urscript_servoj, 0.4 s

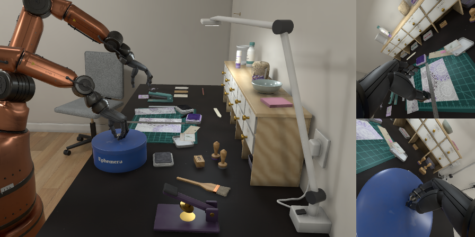R joints -61 75 -2 61 -34 28 41, 376 409 852, -2 4 -100, 73 68 1, 9, tips 14 26 105, 18 49 106, 3 48 105, -10 42 103. L joints 21 -3 -43 109 144 -20 -147, 205 636 973, 0 0 -100, -31 -95 0, 59, tips 13 -4 105, 18 -75 106, 3 -75 105, -11 -75 103. Torso joints 17. Camera 1243 -95 1291, -69 63 -35, 67 74 1
servoj([-1.0571, 1.3055, -0.0416, 1.0700, -0.5864, 0.4831, 0.7218]) # right
rq_move(225) # right
set_thumb([0.014, 0.026, 0.105]) # right
set_index([0.018, 0.049, 0.106]) # right
set_middle([0.003, 0.048, 0.105]) # right
set_ring([-0.010, 0.042, 0.103]) # right
servoj([0.3726, -0.0523, -0.7462, 1.9060, 2.5062, -0.3576, -2.5656]) # left
rq_move(68) # left
set_thumb([0.013, -0.004, 0.105]) # left
set_index([0.018, -0.075, 0.106]) # left
set_middle([0.003, -0.075, 0.105]) # left
set_ring([-0.011, -0.075, 0.103]) # left
set_torso([0.017])

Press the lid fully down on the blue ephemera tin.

servoj([-1.0582, 1.3042, -0.0426, 1.0722, -0.5858, 0.4846, 0.7217]) # right
rq_move(186) # right
set_thumb([0.013, 0.018, 0.104]) # right
set_index([0.018, 0.058, 0.106]) # right
set_middle([0.003, 0.056, 0.105]) # right
set_ring([-0.010, 0.053, 0.103]) # right
servoj([0.3722, -0.0522, -0.7463, 1.9051, 2.5073, -0.3584, -2.5667]) # left
set_middle([0.003, -0.076, 0.105]) # left
set_ring([-0.011, -0.075, 0.102]) # left
